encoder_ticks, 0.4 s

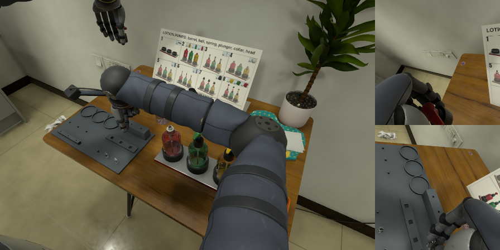R joints 80 3 -84 92 60 -75 56, 469 156 139, -18 -1 -98, 81 57 -15, 0, tips 14 39 124, 24 53 126, 6 51 125, -10 42 57, -22 41 52. L joints 116 31 -104 78 75 -93 87, 652 234 331, 0 0 -100, -71 -70 0, 21, tips 15 -28 124, 21 -65 126, 4 -62 125, -13 -57 121, -28 -60 109. Torso joints 620. Base. Camera 136 -197 604, 64 27 -72, 37 -93 -1
2960,2082,1096,3093,2734,1193,2690,0,14,39,124,24,53,126,6,51,125,-10,42,57,-22,41,52,3370,2397,860,2931,2902,988,3036,21,15,-28,124,21,-65,126,4,-62,125,-13,-57,121,-28,-60,109,620,0,0,2048

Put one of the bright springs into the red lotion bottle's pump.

3012,2164,1168,3041,2904,1066,2596,0,16,46,122,22,47,123,6,49,124,-11,43,56,-21,42,51,3369,2397,860,2931,2901,988,3036,6,18,-48,118,21,-47,119,4,-59,124,-13,-58,121,-28,-60,109,621,0,0,2048
